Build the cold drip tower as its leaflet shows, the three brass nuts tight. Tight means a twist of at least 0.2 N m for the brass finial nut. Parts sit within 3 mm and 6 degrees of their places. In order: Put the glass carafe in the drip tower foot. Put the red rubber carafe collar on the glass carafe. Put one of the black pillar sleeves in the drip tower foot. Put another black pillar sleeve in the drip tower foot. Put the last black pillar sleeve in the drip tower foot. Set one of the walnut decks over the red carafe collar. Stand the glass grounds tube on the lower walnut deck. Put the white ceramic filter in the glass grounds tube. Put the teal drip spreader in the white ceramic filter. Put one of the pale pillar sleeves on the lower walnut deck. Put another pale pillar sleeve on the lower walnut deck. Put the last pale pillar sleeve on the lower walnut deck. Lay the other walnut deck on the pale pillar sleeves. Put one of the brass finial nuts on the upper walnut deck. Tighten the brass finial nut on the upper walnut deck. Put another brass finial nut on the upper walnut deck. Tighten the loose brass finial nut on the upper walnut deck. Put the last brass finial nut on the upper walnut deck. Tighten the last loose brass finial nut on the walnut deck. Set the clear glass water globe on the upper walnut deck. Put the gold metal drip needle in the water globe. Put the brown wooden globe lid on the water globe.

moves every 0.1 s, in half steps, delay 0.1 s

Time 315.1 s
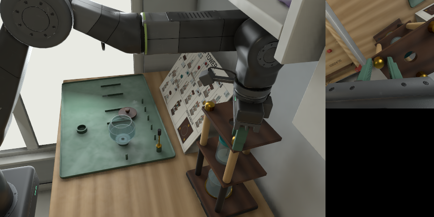C539 R546609357501600500495500600035e453539360

R498500501498382501500
R497500499499380498500
R497498499499380498500
R498498501498382501500
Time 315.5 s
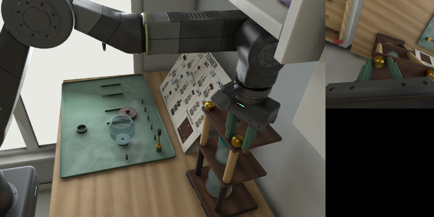C539 R546609357501600500419501559035e453539360

R498498501498382501500
R498500501499380498500
R497498499499380498500
R497498499498380501500
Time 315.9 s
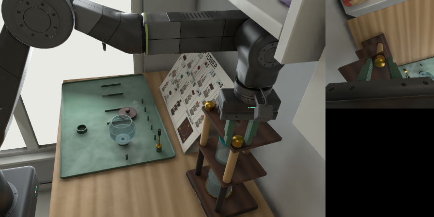C539 R546609357502600500401501485035e453539360

R498498501498380501500
R498500501500382500500
R496498502499382498500
R496498500499390498465
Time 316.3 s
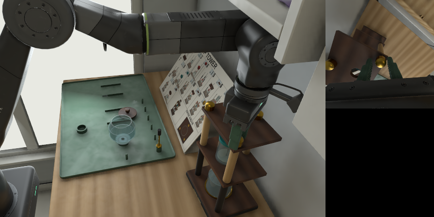C539 R546609358501600500459501409035e453539360

R497498499500430500500
R497498499500474500500
R498498501
R498498505
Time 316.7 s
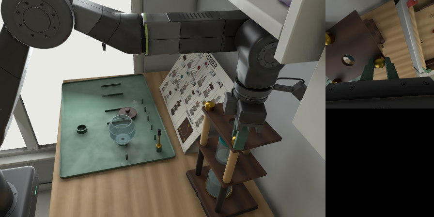C539 R546609357501600500490501401025e453539360

hold
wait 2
R497498503502550499500
R497498503502600499500
R497498503502620499500
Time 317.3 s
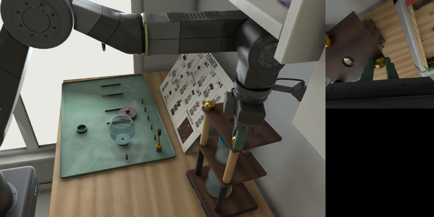C539 R546609357502600500476501403025e453539360

R497498503503620501500
R497498503503620501500
R497498503502622499500
R497498503502622499500
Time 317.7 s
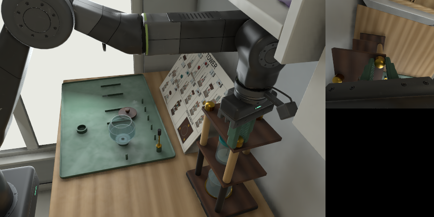C539 R546609357501600500410501456025e453539360

R497498503502622499500
R497498503502622499500
R497498503502622499500
R499498503502622499500
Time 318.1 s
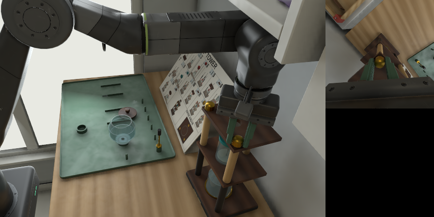C539 R546609357501600499415501553025e453539360

R499498503502620499500
R499498503502620499500
R499498503502622499500
R499498503502622499500
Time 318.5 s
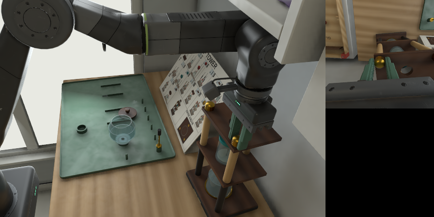C539 R546610356500600499477501597025e453539360

R499498503502622499500
R499498503502622499500
R497498503502620499500
R497498503502620499500
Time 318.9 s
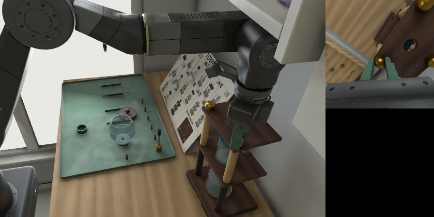C539 R546610356500600499562501578025e454539360

R497498503502622499500
R497498503501622497500
R498498505501622497500
R500498504502620499500
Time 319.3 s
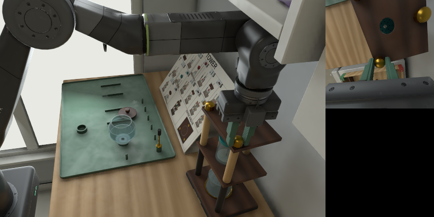C539 R545610356500600500599500490025e453539360

R499498503502620499500
R498498501502620499500
R498498501502612499515
R496498502501570497511
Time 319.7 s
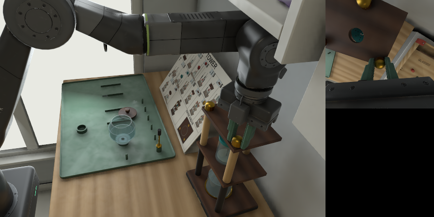C539 R546610357500600500554500416024e454539360

R496498502501526497500
R496498502500504500500
hold
hold
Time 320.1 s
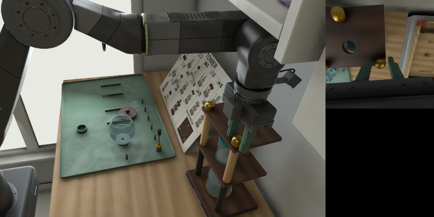C539 R546610357501600500535500406036e453539360

R497500499500492500500
R497500499500450500500
R498498501500406500500
R498498501500384500500
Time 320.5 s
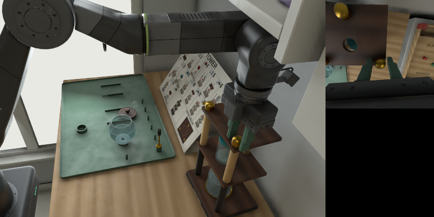C539 R546610357501600501558500419035e453539360

R496498500499380498500
R496500500499380498500
R496498500498382501500
R498498501498382501500
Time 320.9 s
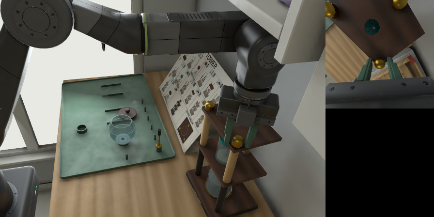C539 R545610357501600501599499483035e453539360

R498498501500380500500
R497498499500380500500
R497498499499382498500
R498498501497382499500
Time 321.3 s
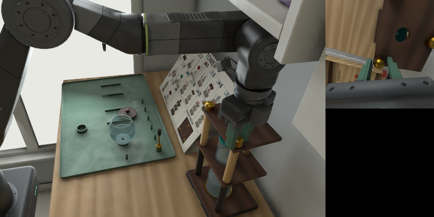C539 R546610357500600500567500574035e453539360

R496498502498380501500
R498498501498380501500
R497498499500382500500
R497498499500382500500
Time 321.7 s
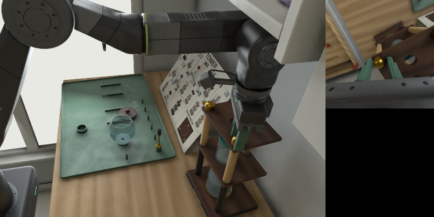C539 R546610357500600500496500600035e453539360

R497498499499380498500
R498498501497380499500
R496498502497380499500
R498498501500380500500
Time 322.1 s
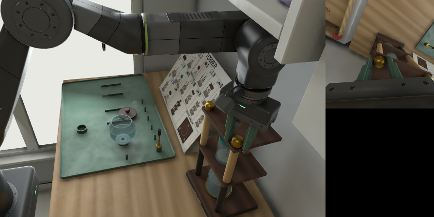C539 R546610357501600500419501559035e453539360

R499498498500382500500
R499498498497382499500
R498500501497380499500
R496500502500380500500
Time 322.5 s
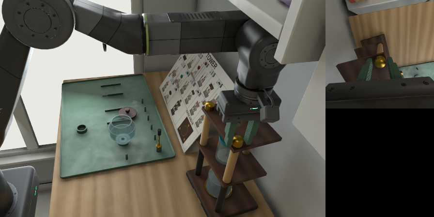C539 R546610357501600500403501474035e453539360

R497500499500382500500
R497498499499382498500
R498498501499388498465
R498498501500430500500
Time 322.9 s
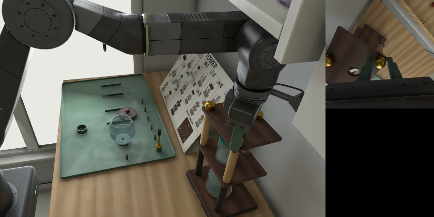C539 R546610357501600500459501409035e453539360

R498498501500476500500
hold
hold
R497498503500500500500
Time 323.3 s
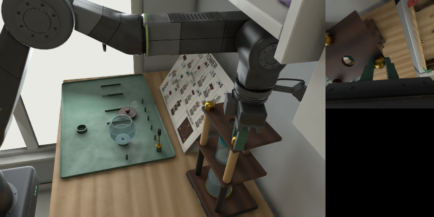C539 R546610357501600500490500401025e453539360

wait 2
R496498502500550500500
R496498502502600499500
R496498502502620499500
R496498502502622499500
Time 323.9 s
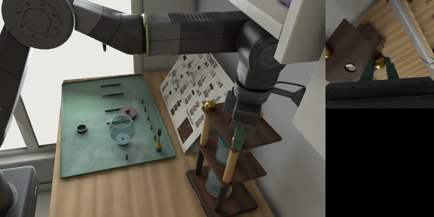C539 R546610357501600500456501410025e453539360

R497498503502622499500
R497498503502620499500
R497498503502620499500
R497498503502622499500
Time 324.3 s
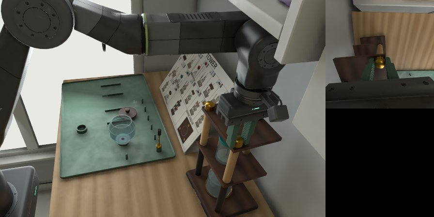C539 R546610357501600499402501478025e453539360

R498498505504622498500
R498498505504622498500
R498498505502622499500
R499498503502620499500
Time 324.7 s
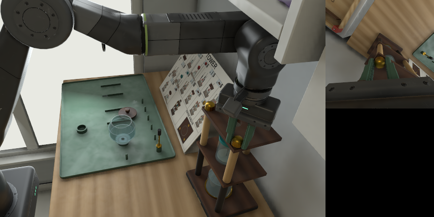C539 R546610356501600499422501562025e453539360

R499498503502620499500
R499498503502622499500
R499498503502622499500
R499498503502622499500
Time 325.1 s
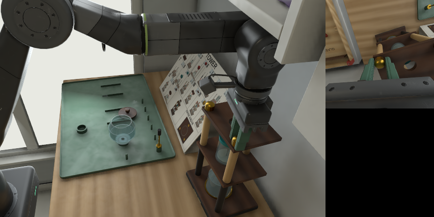C539 R546610356500600499499501600025e453539360

R499498503504622498500
R498498501504620498500
R498500501502620499500
R498500501502620499500
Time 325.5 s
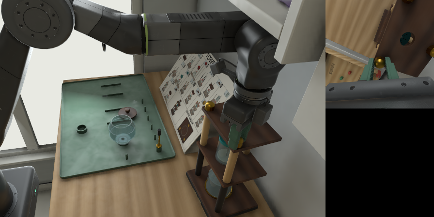C539 R546610356500600500578500563025e453539360

R498500501502620499500
R498500501502620499500
R498500501502620499500
R498500501502620499500
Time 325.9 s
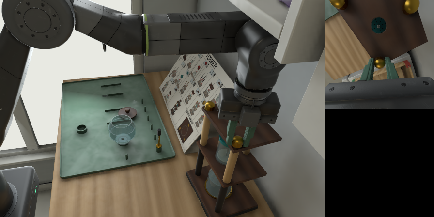C539 R545610357500600501595500467025e453539360

R498500501500620500500
R496500502500610500515
R496500502500568500510
R496500502500526500500
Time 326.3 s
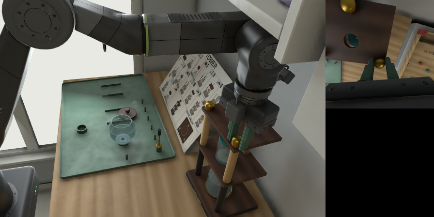C539 R546610357501600500540500408026e453539360

hold
hold
hold
R497498499500490500500
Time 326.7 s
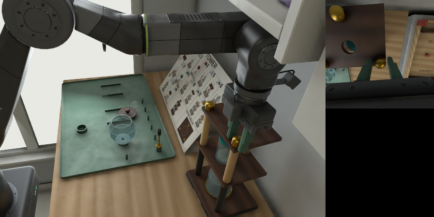C539 R545610357501600500536500407035e453539360

R498498501500450500500
R498498501499406498500
R498498501499384498500
R497498499500382500500
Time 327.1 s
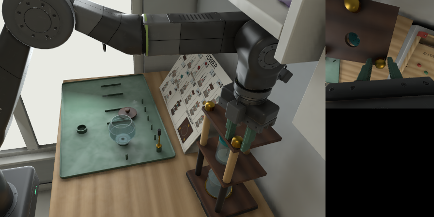C539 R545610357501600500574499433035e453539360

R497498499498382501500
R497498499498380501500
R498498501500380500500
R497498499500382500500
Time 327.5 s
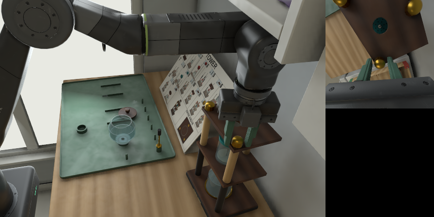C539 R545610357500600500600500505035e453539360

R497498499499382498500
R497498499499380498500
R498498501498380501500
R498498501498380501500
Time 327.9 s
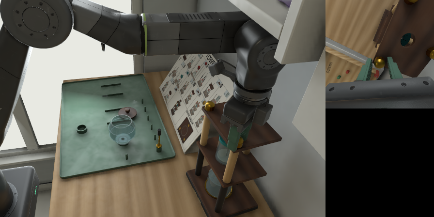C539 R546610356501600500559499581035e453539360

R498498501498380501500
R496498500499382498500
R498500501499382498500
R498498501498380501500
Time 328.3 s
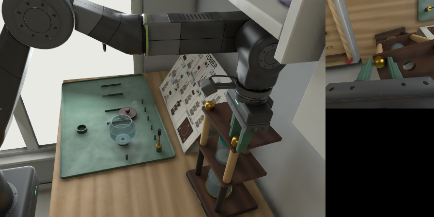C539 R546610357501600500474500596035e453539360

R498498501498380501500
R497498499499382498500
R497498499499382498500
R497498499498380501500
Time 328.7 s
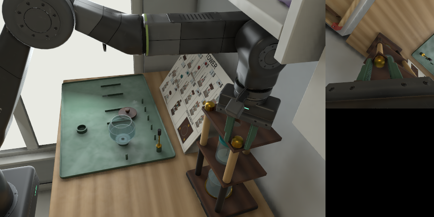C539 R546610357501600500408501540035e453539360

R498500501498380501500
R498500501499380498500
R496498502499382498500
R496498500497382499500
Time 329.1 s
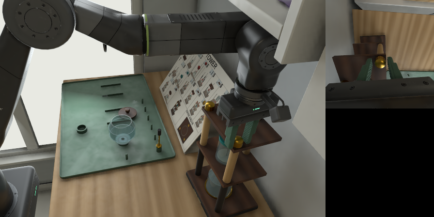C539 R546610357502600500417501444035e453539360

R498498501498380501500
R498498501500388500465
R498498501500430500500
R497498499
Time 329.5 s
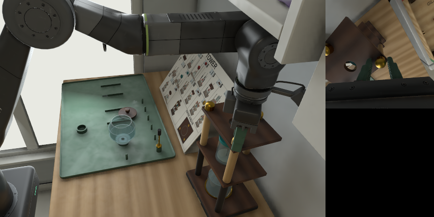C539 R546610357501600500485501401035e453539360

hold
hold
hold
R499498503502550499500
R498498501502600499500
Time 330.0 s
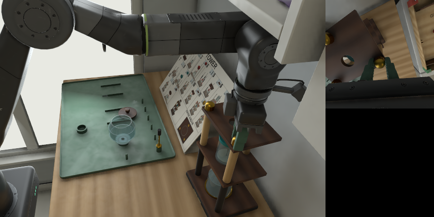C539 R546610357501600500490500401025e453539360

R498498501502618499500
R498498501502620499500
R498498501502620499500
R499498503502620499500
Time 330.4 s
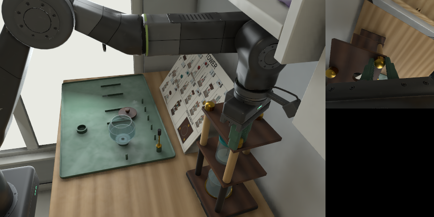C539 R546610357501600500421501439025e453539360

R499498503502620499500
R498498501502618499500
R498498501502618499500
R498498501502620499500
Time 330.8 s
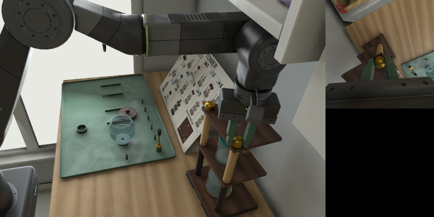C539 R546610357501600500403501523025e453539360

R498498501502620499500
R498498501502620499500
R498498501502620499500
R498498501502620499500
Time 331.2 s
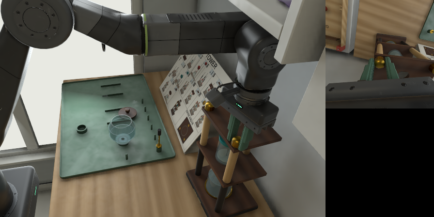C539 R546610356501600499457501590025e453539360

R498498501502618499500
R498498501502618499500
R498498501502620499500
R498498501504620498500
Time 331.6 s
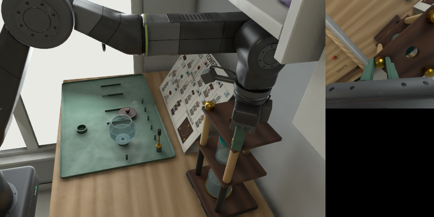C539 R546610356500600499543501590025e453539360

R498498501504620498500
R498498501502620499500
R498498501502618499500
R498498501502618499500
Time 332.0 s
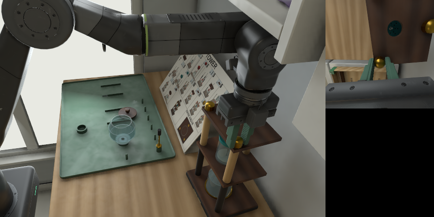C539 R546610356500600500598500522025e453539360

R498498501502620499500
R498498501502620499500
R498498501502620499500
R498498501502610499514
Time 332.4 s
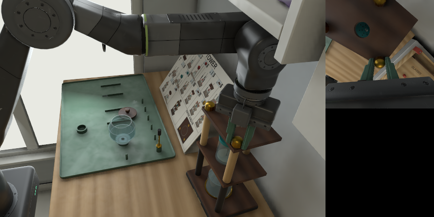C539 R545610357501600501578500438025e453539360

R498498501500570500510
hold
hold
hold
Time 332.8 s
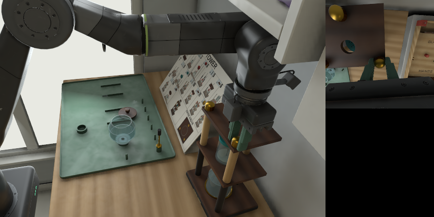C539 R545610357501600500536500407025e453539360

hold
hold
hold
R496500500500492500500
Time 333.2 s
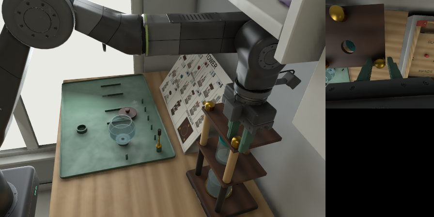C539 R546610357501600500536500407035e453539360

R496500500500454500500
R498498501500412500500
R498498501500392500500
R497498499500388500500
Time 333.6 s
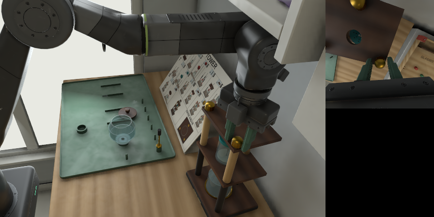C539 R545610357501600501573500431035e453539360

R497498499499388498500
R498498501499388498500
R498498501498388501500
R498498501498388501500
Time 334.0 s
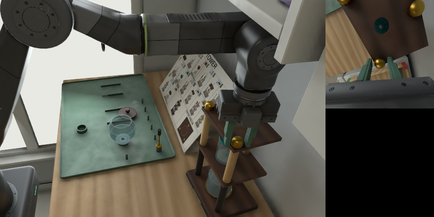C539 R546610357501600501600499508035e453539360

R497500499500388500500
R496498500500388500500
R497498499497388499500
R498498501497388499500
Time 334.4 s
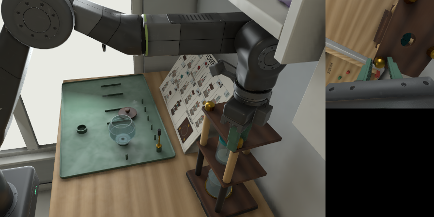C539 R546610356500600500560500580035e453539360

R498498501500388500500
R497498499500388500500
R497498499498388501500
R498498501497388499500
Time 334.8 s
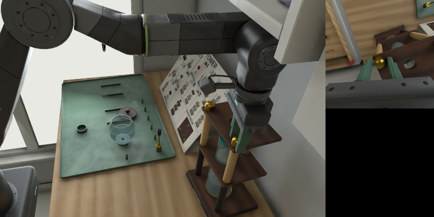C539 R546610356501600500481500598035e453539360

R498500501499388498500
R496498500500388500500
R497498499498388501500
R497498499497388499500
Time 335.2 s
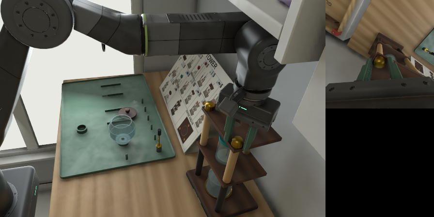C539 R546610357501600500414501551035e453539360

R498498501499388498500
R498498501500396500465
R497500499500434500500
R497500499500476500500
